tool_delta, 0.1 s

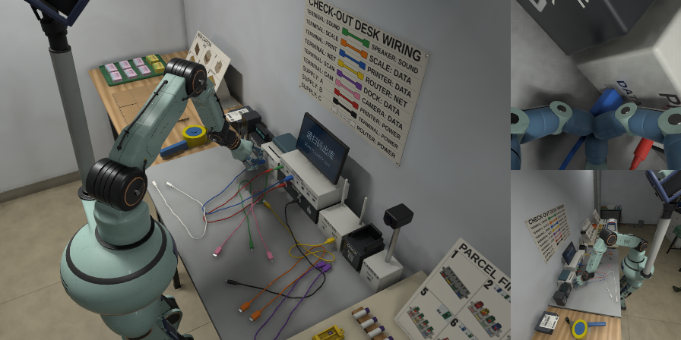R 10 1081 1363, 59 78 20, 64 -30 -71, 1, tips 0 -10 133, 5 3 130, -8 5 133. Base. Camera 1112, 0 63 77, 100 0 0

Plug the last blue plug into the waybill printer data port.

R506503506500500500499t500508495i495498497m511493492 B500500500
